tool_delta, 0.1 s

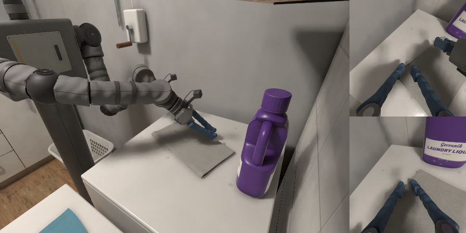R 130 404 548, 75 65 -9, -12 0 -99, 19. L 24 402 685, 67 74 -11, -17 0 -99, 19. Camera 1303, -2 51 86, 100 3 0

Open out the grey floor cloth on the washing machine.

R500500500500501500500 L500500500500500500500
